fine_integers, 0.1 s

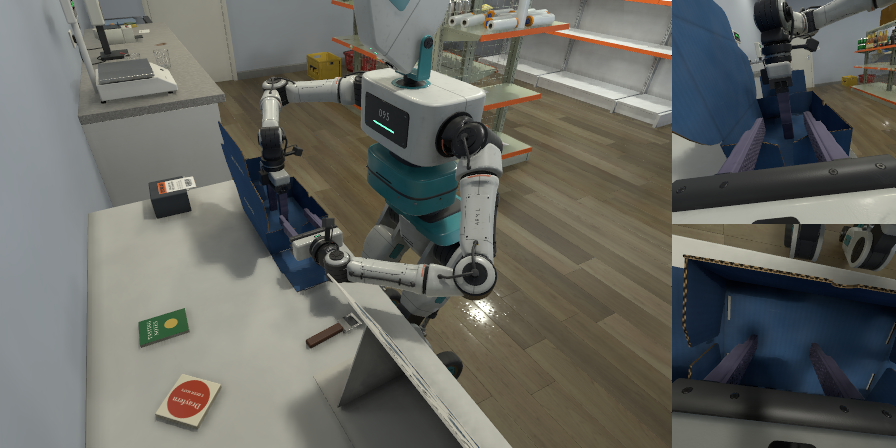R 410 -173 795, 1 0 -100, 1 100 0, 85. L 412 -25 872, -1 -100 -6, -100 1 0, 63. Base. Camera 748 871 1522, -38 -72 -58, -88 47 -1
41040,-17284,79486,84,31341,-2,8484,41241,-2512,87151,12489,-12603,11759,6309,0,0,0

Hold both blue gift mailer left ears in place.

40848,-17385,78487,-23,31412,-46,8516,41243,-2543,86058,12660,-12668,11611,4792,0,-1,0
